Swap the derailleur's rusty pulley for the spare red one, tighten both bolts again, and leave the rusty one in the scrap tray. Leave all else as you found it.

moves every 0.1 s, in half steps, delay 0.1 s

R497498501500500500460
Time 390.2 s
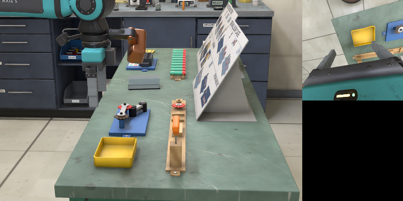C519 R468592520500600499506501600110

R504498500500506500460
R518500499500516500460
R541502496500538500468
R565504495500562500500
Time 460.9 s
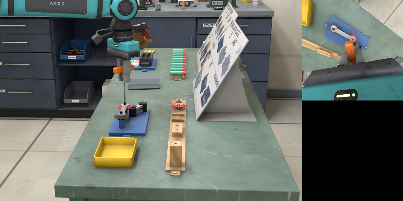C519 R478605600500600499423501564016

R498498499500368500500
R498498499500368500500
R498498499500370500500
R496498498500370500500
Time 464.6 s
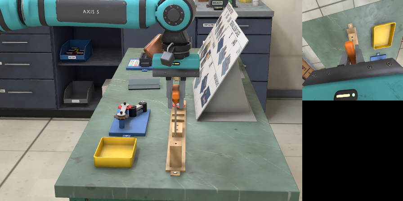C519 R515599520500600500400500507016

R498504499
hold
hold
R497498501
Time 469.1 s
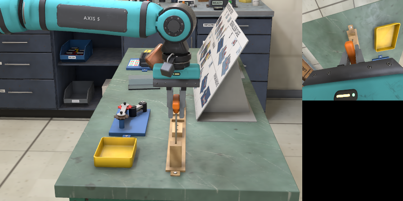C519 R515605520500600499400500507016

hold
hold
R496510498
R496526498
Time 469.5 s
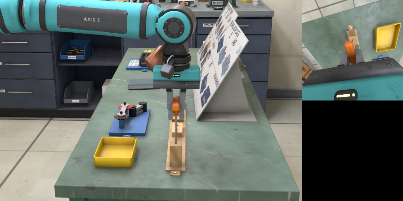C519 R515606520500600500400500507016

R496544498
R497550501
R498550499
R499540497
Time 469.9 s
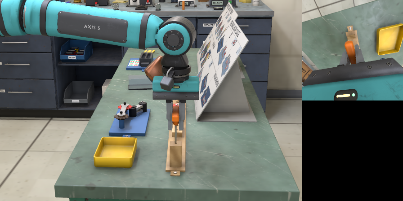C519 R515615519500600500400500507016

R499526497
R498514499
R498506499
R498502499498500499519
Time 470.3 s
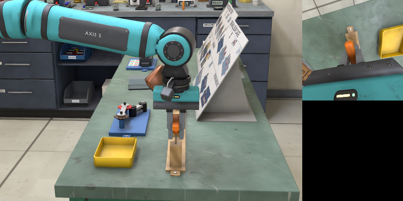C519 R515619519500600500400500507016

hold
hold
hold
hold
hold
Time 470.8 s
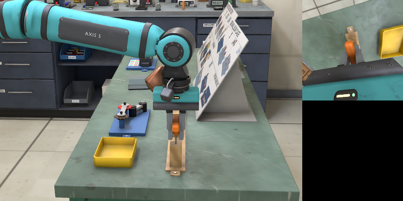C519 R515619519501600500400501507030

R499498502
hold
R499494502
R497484501
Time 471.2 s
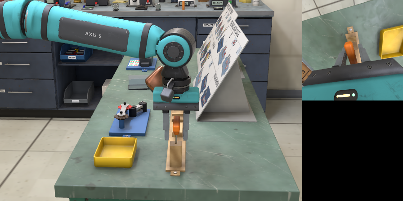C519 R515619519501600500400501507035

R497470501
R497444501
R499426502500500500487
R496424505500504500500
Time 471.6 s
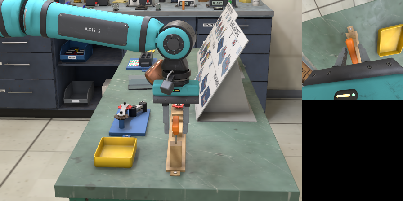C519 R515611519501600500400501507029

R491438511500508500500
R479460530500518500500
R466476551500526500500
R448492576500538500500
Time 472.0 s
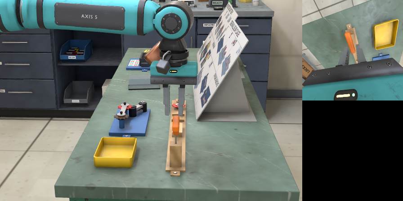C519 R512603524500600500401500517022

R436500595500546500500
R430510605500552500500
R428514608500554500500
R430518609501554498500
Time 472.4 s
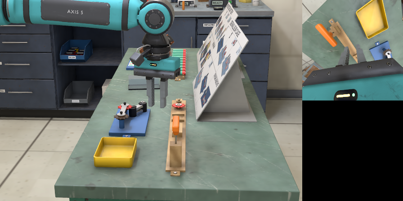C519 R500604541500600499411501546022

R431520612503554499500
R431518616503552499500
R430516618502552501500
R432518615502552501500
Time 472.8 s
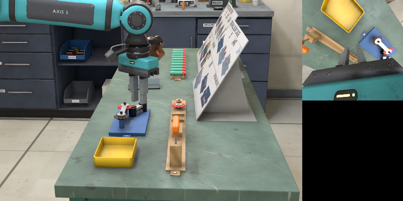C519 R488608562500600499431501573022

R435524603502550501500
R445526579503540499500
R459522556501530498500
R477520529501518498500
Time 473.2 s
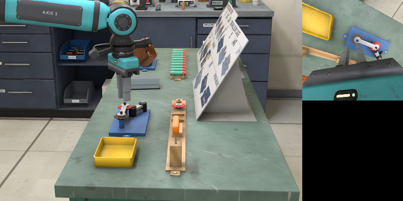C519 R478613577500600499453501588022

R488520512
R495516502502502501500
R497508501
R498502499
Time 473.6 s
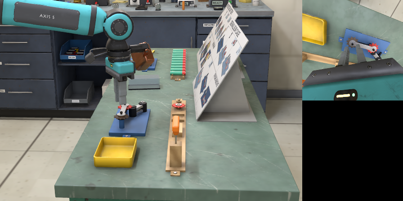C519 R477616579500600499457501590022

R498500499
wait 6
R499498497
hold
hold
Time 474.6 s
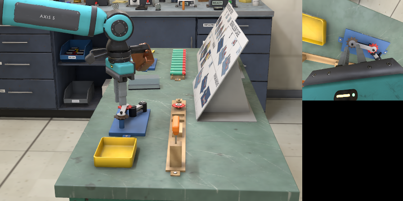C519 R477616579500600500457501590022

hold
R499514497
R497528497
R496536498
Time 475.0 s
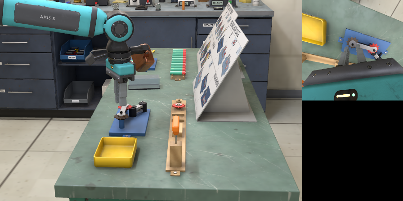C519 R477619579500600500457501590022

R496532500
R497522501
R499512502
R502504501
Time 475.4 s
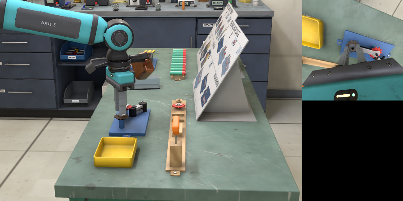C519 R476624579500600499457501590022

hold
R499498497500500500478
hold
R498498499
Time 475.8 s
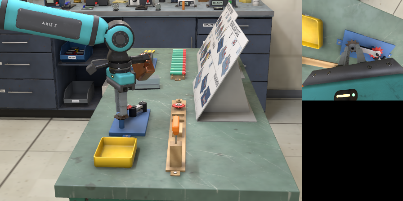C519 R477624579500600499457500590007

hold
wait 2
R498498499500454500500
R498498499500408500500
R498498499500374500500
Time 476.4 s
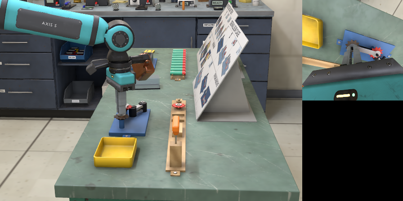C519 R477624579500600499444500583007

R498498499500370500500
R499498497500370500500
R499498497500378500500
R499494497500416500500
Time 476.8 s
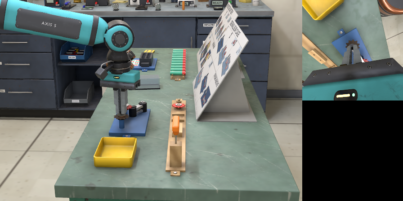C519 R476624579501600500401501515007

R498492499
R498488499499490502500
R498486499
R498482499500500500500
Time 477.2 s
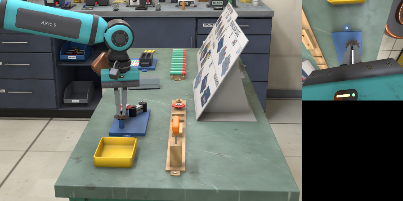C519 R476623579500600500401500488007

R498476499
R503470497
R512466497500504500500
R538470497500506500500
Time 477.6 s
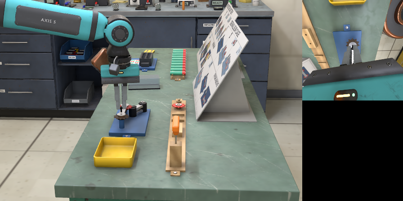C519 R477619579501600500401501488007

R564478497500508500500
R592486493500510500500
R611492490500512500500
R619496490500514500500
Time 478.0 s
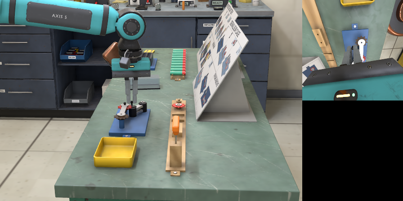C519 R489615578500600500400500494007

R621502491499514497500
R610514492499512497500
R594526494499512497500
R566542498501510498500
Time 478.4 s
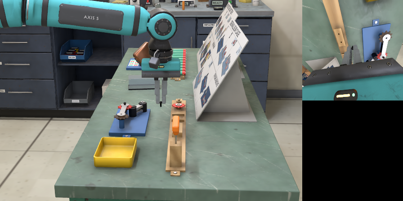C519 R511617577500600500400500502007

R541548500501508498500
R517542501
R504530500500502500500
R498518499500502500500
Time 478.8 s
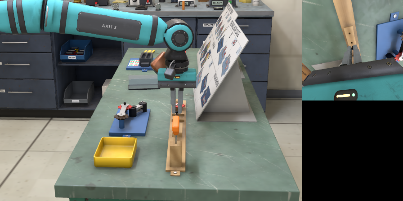C519 R518625577500600500400500507007

R498510499
hold
hold
hold
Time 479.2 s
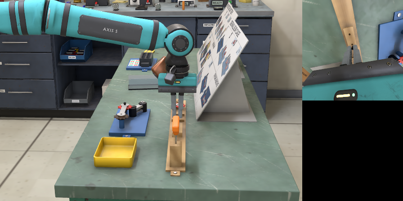C519 R518627577500600500400500508007

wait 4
R501506498
R501514498
R501518498
R499512497
R498506499
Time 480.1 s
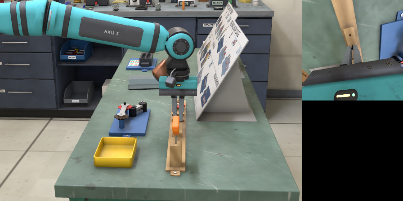C519 R519630577500600500400500507007

R498506499
R498506499
R498506499
hold
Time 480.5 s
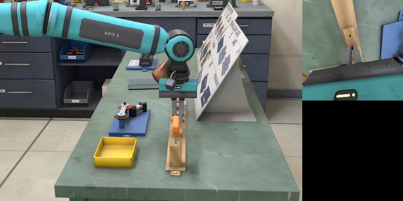C519 R519631577500600500400500507007

R498500499
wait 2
R499502497
R499508497
R499508497
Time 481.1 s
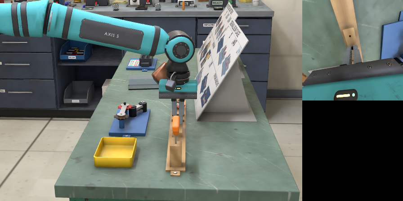C519 R519632576500600500400500507007

R498506499
hold
R498498499500500500515
hold
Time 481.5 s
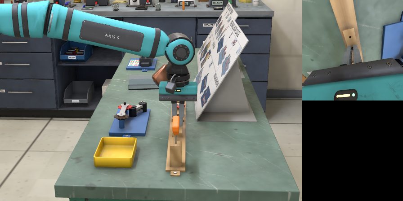C519 R519633576500600500400500508007

hold
hold
R496494498
R497484501
R497470501500502500500
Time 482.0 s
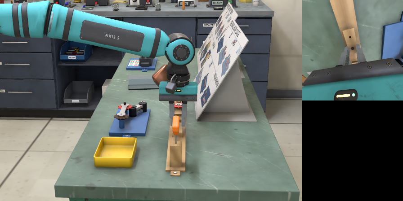C519 R519633576500600500400500507022

R496446505500516500500
R488428508501530498500
R466420518501544498500
R442426530500552500500
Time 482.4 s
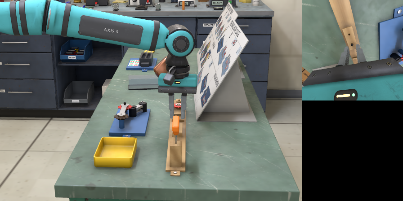C519 R518624577501600500402501519022

R413444546500560500500
R397464558500566500500
R388478565500568500500
R387486567500570500500
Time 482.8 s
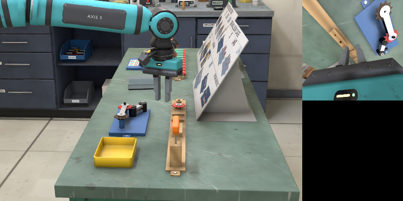C519 R503615586501600499416501554022

R388490563500568500500
R393492557500562500500
R414498544502550501500
R440506529502536501500
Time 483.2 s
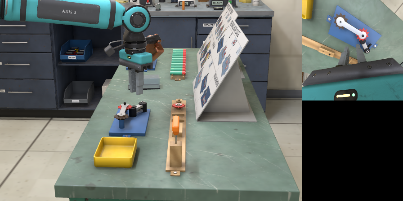C519 R483613597500600499445501584022

R470514515502522501500
R489518506
R499514502
R501508498
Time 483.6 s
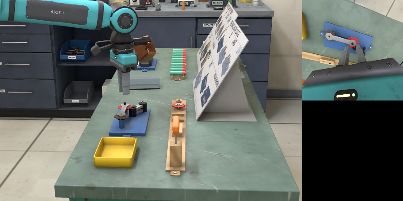C519 R478616600500600499457501590022

hold
hold
hold
hold
R499496497
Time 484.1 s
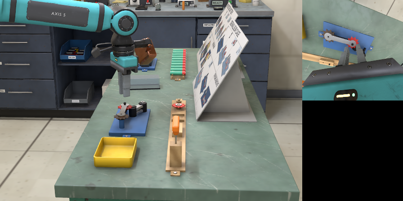C519 R478616600500600499457501590022

hold
hold
R498498499
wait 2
R498512499
R501528498
R501536498
R500532500
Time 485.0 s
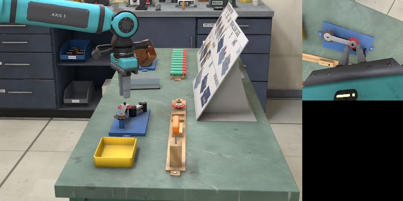C519 R479620600500600499457500590022

R497520501
R496512500
hold
hold
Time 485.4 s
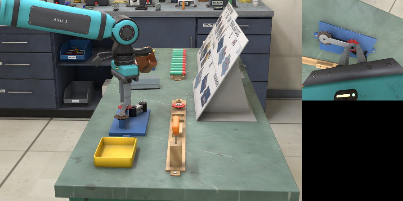C519 R479624600500600499457501590022

hold
R499498497500500500478
hold
hold
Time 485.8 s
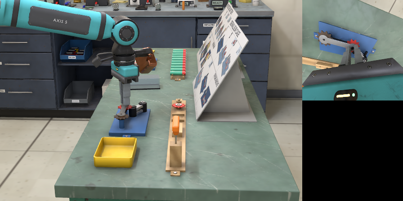C519 R479624600500600499456501590007

hold
hold
hold
R498496499501454498500
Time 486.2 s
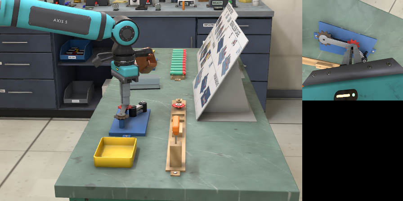C519 R479624600500600499457500590007

R498496499501408498500
R497496497500374500500
R497496497500370500500
R498496495500370500500
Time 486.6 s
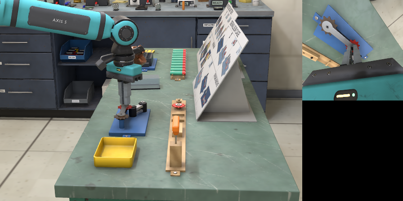C519 R478624600501600500411501545007

R498496495500378500500
R498494495499416502500
R498490495497458501500
R498486495
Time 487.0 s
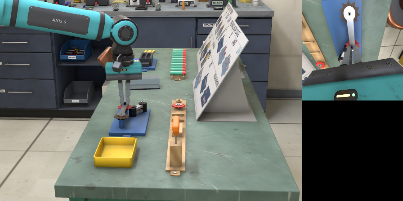C519 R478624600500600500401500489007

R498484495
R497478497
R499474497
R502470496500502500500
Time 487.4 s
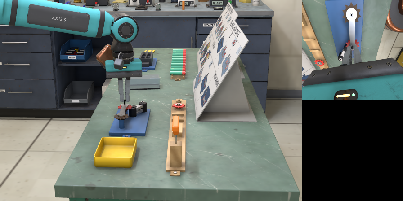C519 R478620600501600500401500488007

R510470491500504500500
R530472476500506500500
R548474458500506500500
R570484438500508500500
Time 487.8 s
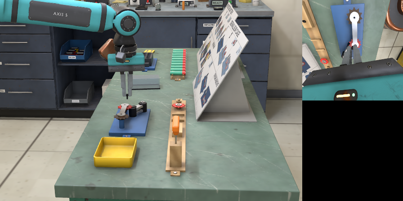C519 R482616596500600500400500491007

R583490427500510500500
R590496421500512500500
R591498419498512499500
R588502420499512497500
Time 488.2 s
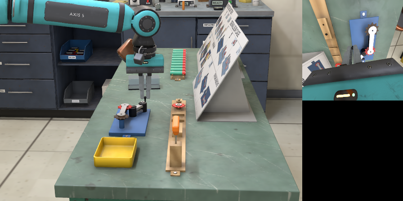C519 R498615583500600500400500497007

R585508423499512497500
R579518431499510497500
R570526443498510499500
R552540459498508499500
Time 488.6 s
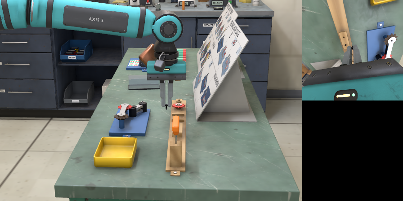C519 R514618571500600500400500504007

R533546473500506500500
R516540487501504498500
R506528496
R499516502
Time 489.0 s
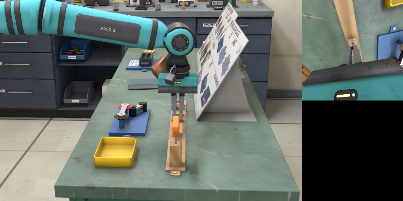C519 R518625567500600500400500507007

hold
R499502502
hold
hold
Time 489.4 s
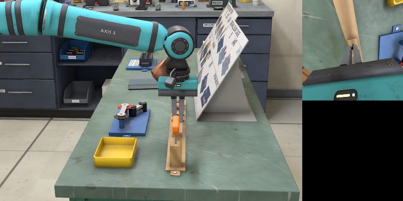C519 R519627568501600500400501507007

R497498501
hold
hold
R496498498
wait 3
R498508499
R498516499
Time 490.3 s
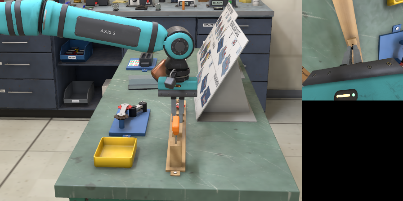C519 R518627568501600500400501507007

R498518499
R498510499
R498504499
R499502502
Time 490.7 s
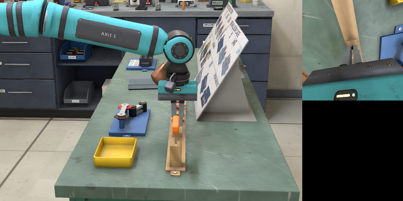C519 R518630568501600500400501507007

R497504501
R497506501
hold
hold
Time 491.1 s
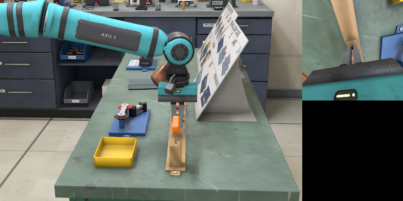C519 R518631568501600500400501507007

hold
R498502499
R497506501
R497506501
R498502499
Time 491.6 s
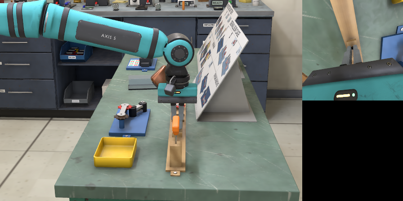C519 R518632568501600500400501507007

R498500499
R498500499500500500515
hold
R498498499
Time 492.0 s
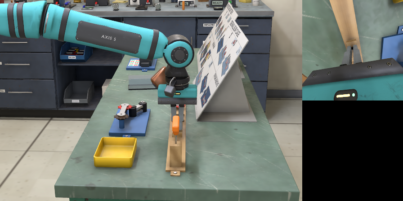C519 R518633568501600500400501507021

hold
R498494499
R498486499
R498472499500500500511
R493448501
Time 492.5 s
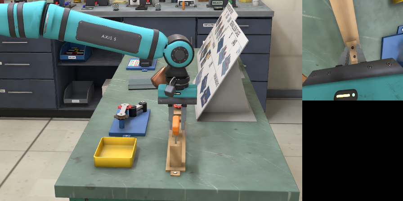C519 R518632568501600500400501507022

R486428507
R470422515
R449434524
R423452537
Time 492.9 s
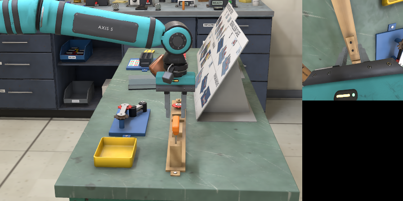C519 R515620570501600500400501507033

R403466550
R389478557
R386488558
R389494557
